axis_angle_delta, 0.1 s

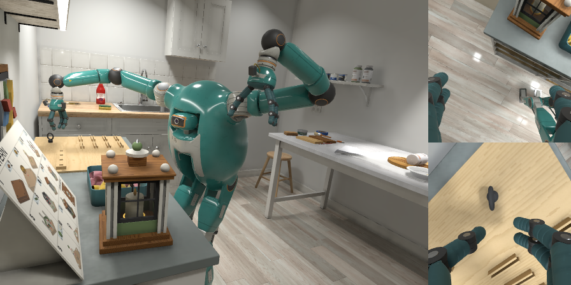R 404 -660 97, 0 0 -100, -89 -46 0, 36, tips 0 -27 145, 12 26 146, -12 26 147. L 325 453 338, 30 0 -95, 0 -100 0, 126, tips 0 75 145, 12 -74 147, -12 -74 147. Base. Camera 1077 898 451, -77 -59 -23, -62 78 10

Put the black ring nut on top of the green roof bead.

right position: 1.0 -1.4 0.1; rotation: -0.26 -0.41 0.88 0.1; gripper: 3.5; thumb: 0.0 0.0 0.0; index: 0.0 0.0 0.0; middle: 0.0 -0.1 0.0
left position: 0.0 0.0 0.0
base: 0.0 0.0 0.0
